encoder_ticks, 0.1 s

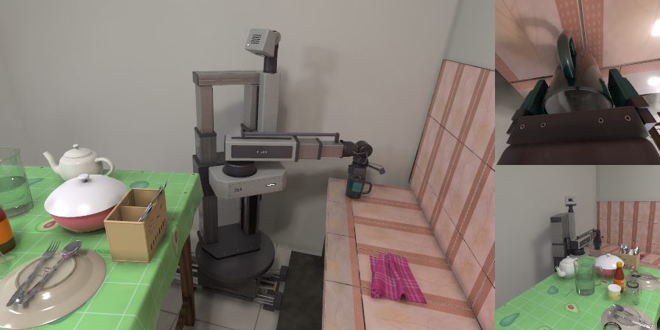R joints -72 83 83 0 -90 17, 224 539 64, 0 0 -100, 82 -58 0, 94. Torso joints 377. Base. Camera 1224 -410 729, -85 32 -41, 35 94 3
1228,83,83,2050,1025,2245,94,377,0,0,2048

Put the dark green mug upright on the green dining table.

1228,83,83,2050,1025,2245,60,376,0,0,2048
